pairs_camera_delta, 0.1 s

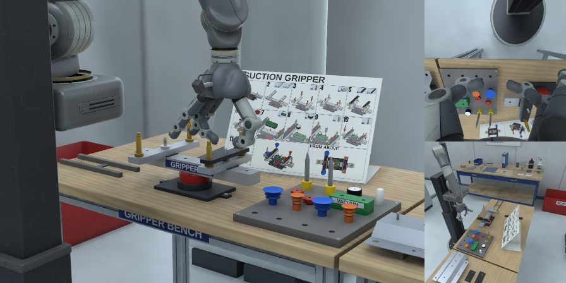R 29 6 1525, 1 97 22, -76 -14 63, 43, tips 0 -34 158, 30 124 157, 0 32 160, -30 122 159. Base. Camera 555, -1 -97 -24

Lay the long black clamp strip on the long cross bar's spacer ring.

position x=+2 y=-13 z=+11 grip=+1 thumb thumb_x=+0 thumb_y=+0 thumb_z=+0 index index_x=+0 index_y=+0 index_z=+0 middle middle_x=+0 middle_y=+0 middle_z=+0 ring ring_x=+0 ring_y=+4 ring_z=-4
